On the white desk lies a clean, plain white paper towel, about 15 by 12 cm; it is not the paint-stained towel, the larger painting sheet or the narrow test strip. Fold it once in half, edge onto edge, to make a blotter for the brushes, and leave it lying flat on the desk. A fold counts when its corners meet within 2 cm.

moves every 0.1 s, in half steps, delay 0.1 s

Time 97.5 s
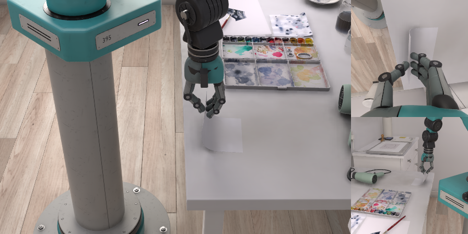C538 R518656458497600500600503496000t500492621i519509623m500507623r481508623

R539514498502500555500
R537520498504500553500
R533522499502500547500
R529522499502500539500
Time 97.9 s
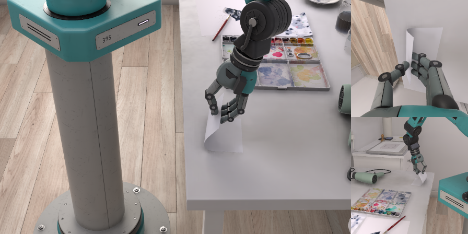C538 R525659458460592502592540496000t500492621i519509623m500507623r481508623

R520516499501500527500
R513512501500500516500
hold
hold
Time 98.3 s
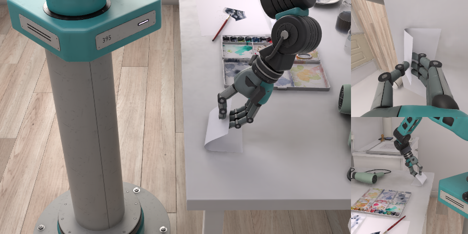C538 R528661458448586502585552496000t500492621i519509623m500507623r481508623

hold
hold
R498502499501500496500t500494500i500503500m500505500r500503500
R498504499500498492500t500490500i500506500m500509500r500506500
R498508499499500490500t500487500i500509500m500512500r500509500
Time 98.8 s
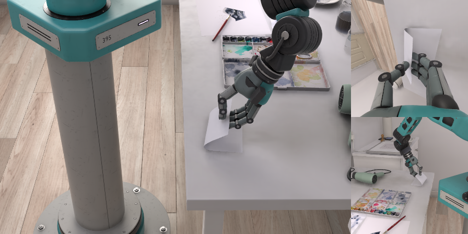C538 R528662458450587502586550497003t500490621i519510623m500509623r481510623

R504512501499500488500t500488500i500511500m500512500r500511500
R508518500499500488500t500488500i500512500m500511500r500512500
R513520501499500488500t500488500i500512500m500511500r500512500
R514518498501500487500t500489500i500511500m500510500r500511500
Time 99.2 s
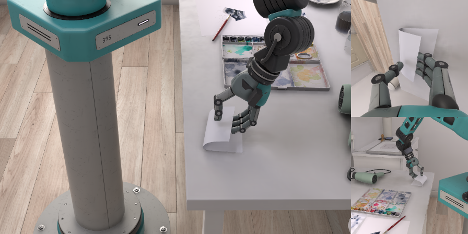C538 R529665458457590501590543496030t500477622i519522623m500522623r481522623

R516514500501500487500i500507500
R518510499501500487500
R520508499498500486500
R518504499498500486500
